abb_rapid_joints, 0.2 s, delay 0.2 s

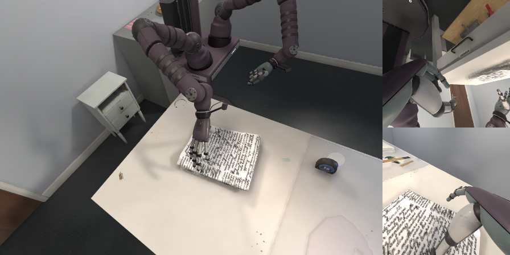R joints -72 -32 -103 102 83 -42 -82, 445 -655 1014, 31 1 -95, 16 -99 5, 114, tips 18 -43 127, 21 115 139, 4 171 116, -18 161 111, -41 136 96. L joints -8 56 13 95 44 61 72, 430 -183 1013, -31 -92 23, 42 9 90, 16, tips 15 -19 139, 15 -65 141, 6 -35 80, -9 -32 70, -22 -32 62. Torso joints 593. Camera 664 -994 1754, -40 42 -81, 83 54 -13
T_ROB_R: MoveAbsJ [-71.7,-31.7,-102.6,101.6,82.9,-42.1,-81.8], vmax, fine, tool0;
T_ROB_R: g_MoveTo 114.2;
T_ROB_R: Set_thumb [17.6,-43.2,126.8];
T_ROB_R: Set_index [21.4,115.2,139.0];
T_ROB_R: Set_middle [4.2,170.7,116.1];
T_ROB_R: Set_ring [-18.1,161.3,110.5];
T_ROB_R: Set_little [-41.1,135.9,96.2];
T_ROB_L: MoveAbsJ [-8.2,56.2,13.2,94.6,43.7,61.1,72.2], vmax, fine, tool0;
T_ROB_L: g_MoveTo 15.6;
T_ROB_L: Set_thumb [14.9,-19.3,139.4];
T_ROB_L: Set_index [15.0,-65.0,140.8];
T_ROB_L: Set_middle [6.3,-34.6,80.1];
T_ROB_L: Set_ring [-9.0,-31.9,70.3];
T_ROB_L: Set_little [-22.1,-31.9,62.4];
Set_torso [593.2];

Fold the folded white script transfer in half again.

T_ROB_R: MoveAbsJ [-89.4,-37.3,-108.1,95.1,78.4,-52.1,-77.5], vmax, fine, tool0;
T_ROB_R: Set_thumb [17.4,-43.3,126.7];
T_ROB_R: Set_index [21.9,114.8,139.2];
T_ROB_R: Set_ring [-18.1,160.9,110.9];
T_ROB_R: Set_little [-41.5,136.3,96.1];
T_ROB_L: g_MoveTo 16.2;
T_ROB_L: Set_thumb [14.5,-19.7,139.7];
T_ROB_L: Set_index [14.8,-65.1,140.8];
T_ROB_L: Set_middle [6.2,-34.7,80.3];
T_ROB_L: Set_ring [-9.0,-31.9,70.4];
T_ROB_L: Set_little [-22.4,-32.5,62.2];
